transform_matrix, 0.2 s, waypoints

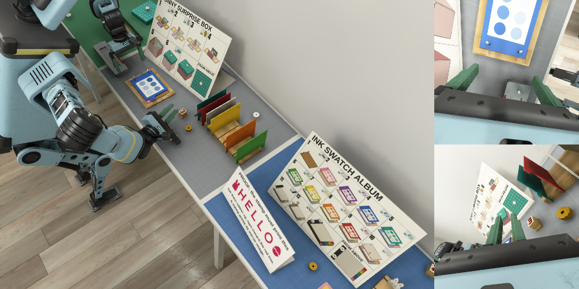R 383 -460 104, 94 33 -1, 21 -61 -77, 18. L 392 -104 64, 0 -26 -97, -100 0 0, 110. Base. Camera 7 -1226 1168, 33 42 -84, 79 -61 0
right matrix: 0.261 0.208 0.943 0.383 -0.721 -0.608 0.333 -0.460 0.642 -0.767 -0.009 0.104; gripper: 0.018
left matrix: 0.004 -1.000 -0.002 0.392 -0.966 -0.003 -0.257 -0.104 0.257 0.003 -0.966 0.064; gripper: 0.110
base: 0.000 0.000 0.000

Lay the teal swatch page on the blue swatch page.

right matrix: 0.181 0.195 0.964 0.384 -0.643 -0.718 0.266 -0.469 0.744 -0.668 -0.005 0.099
